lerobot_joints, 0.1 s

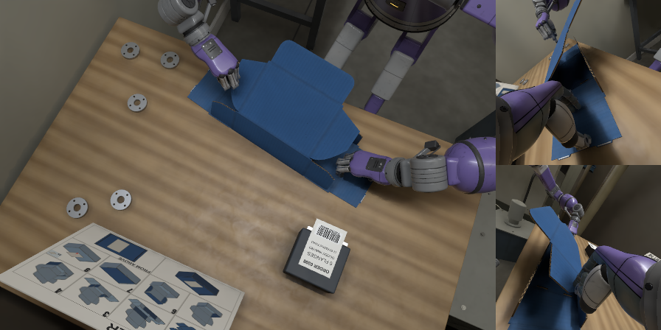R joints 58 68 -25 107 116 -67 -55, 445 -224 906, 4 28 -96, 24 93 28, 0, tips 21 44 80, 17 51 125, 6 44 75, -10 40 66. L joints 75 61 -56 114 92 -61 -42, 430 161 817, 1 -1 -100, -16 99 -1, 57, tips 15 -11 124, 21 -82 125, 4 -83 125, -12 -83 122. Torso joints 367. Base. Camera 818 95 1792, -23 -17 -96, -58 82 -1
{"right_j1.pos": 58.0, "right_j2.pos": 68.1, "right_j3.pos": -25.2, "right_j4.pos": 107.4, "right_j5.pos": 115.6, "right_j6.pos": -66.7, "right_j7.pos": -55.3, "right_grip.pos": 0, "right_thumb_x.pos": 20.7, "right_thumb_y.pos": 43.8, "right_thumb_z.pos": 80.3, "right_index_x.pos": 17.0, "right_index_y.pos": 50.6, "right_index_z.pos": 124.8, "right_middle_x.pos": 6.1, "right_middle_y.pos": 43.8, "right_middle_z.pos": 74.7, "right_ring_x.pos": -10.1, "right_ring_y.pos": 40.1, "right_ring_z.pos": 66.0, "left_j1.pos": 75.1, "left_j2.pos": 61.5, "left_j3.pos": -56.2, "left_j4.pos": 113.5, "left_j5.pos": 91.9, "left_j6.pos": -60.6, "left_j7.pos": -41.6, "left_grip.pos": 59, "left_thumb_x.pos": 15.5, "left_thumb_y.pos": -10.6, "left_thumb_z.pos": 123.9, "left_index_x.pos": 21.0, "left_index_y.pos": -81.7, "left_index_z.pos": 125.3, "left_middle_x.pos": 4.2, "left_middle_y.pos": -83.1, "left_middle_z.pos": 125.3, "left_ring_x.pos": -12.4, "left_ring_y.pos": -83.1, "left_ring_z.pos": 122.1, "t1.pos": 366.5, "forward.pos": 0.0, "left.pos": 0.0, "turn_left.pos": 0.0}

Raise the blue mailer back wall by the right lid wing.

{"right_j1.pos": 63.1, "right_j2.pos": 64.4, "right_j3.pos": -26.3, "right_j4.pos": 102.7, "right_j5.pos": 115.4, "right_j6.pos": -71.2, "right_j7.pos": -54.6, "right_grip.pos": 0, "right_thumb_x.pos": 21.4, "right_thumb_y.pos": 44.6, "right_thumb_z.pos": 80.8, "right_index_x.pos": 16.9, "right_index_y.pos": 49.3, "right_index_z.pos": 124.9, "right_middle_x.pos": 6.1, "right_middle_y.pos": 43.5, "right_middle_z.pos": 74.7, "right_ring_x.pos": -10.2, "right_ring_y.pos": 40.2, "right_ring_z.pos": 66.5, "left_j1.pos": 74.0, "left_j2.pos": 61.1, "left_j3.pos": -56.9, "left_j4.pos": 112.4, "left_j5.pos": 91.6, "left_j6.pos": -59.9, "left_j7.pos": -42.5, "left_grip.pos": 44, "left_thumb_x.pos": 16.2, "left_thumb_y.pos": -19.8, "left_thumb_z.pos": 123.4, "left_index_x.pos": 20.3, "left_index_y.pos": -81.9, "left_index_z.pos": 125.5, "left_middle_x.pos": 4.8, "left_middle_y.pos": -74.2, "left_middle_z.pos": 124.3, "left_ring_x.pos": -12.5, "left_ring_y.pos": -83.5, "left_ring_z.pos": 122.0, "t1.pos": 366.1, "forward.pos": 0.0, "left.pos": 0.1, "turn_left.pos": 0.0}
